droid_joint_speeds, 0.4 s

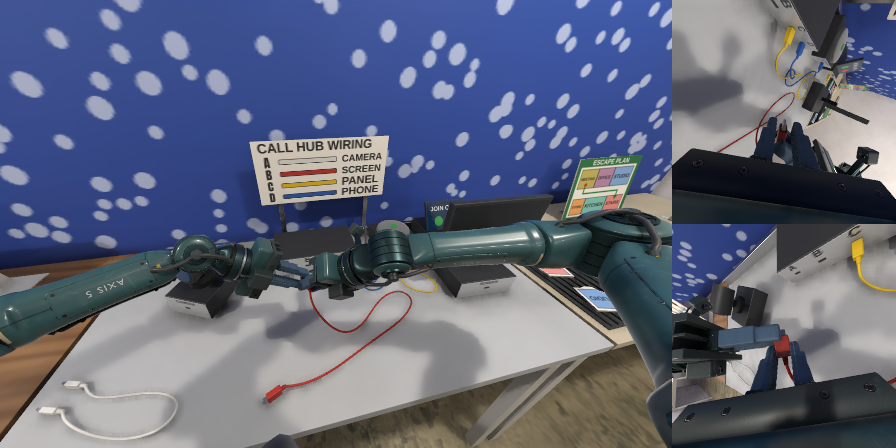R joints 88 46 -98 122 -122 41 87, 458 -31 139, 44 60 -67, 20 -79 -58, 19. L joints 75 39 -83 101 -75 40 -120, 481 -13 141, 12 -81 -57, 15 -55 82, 21. Torso joints 354. Base. Camera 117 -19 504, 83 -17 -53, -20 -98 0

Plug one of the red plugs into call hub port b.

[0.00, 0.00, 0.00, 0.00, 0.00, -0.01, 0.00, 1.00, 0.25, 0.34, -0.11, 0.38, -0.16, 0.03, 0.68, 0.81, 0.002, 0.000, 0.000, 0.000]
